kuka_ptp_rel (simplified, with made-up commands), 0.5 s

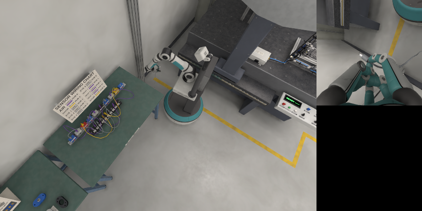R joints -10 50 105 -48 61 12, 502 -87 652, -21 -69 -69, 74 34 -58, 21, tips 0 23 109, 10 -3 144, -16 -18 82, -5 8 143, -23 -7 146. Torso joints 509. Base. Camera -64 1126 2529, 15 -36 -92, -89 -46 3

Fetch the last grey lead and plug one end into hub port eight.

PTP_REL {A1 -1.75, A2 -14.79, A3 5.25, A4 2.15, A5 1.40, A6 -3.82}
GRIP(18.2)
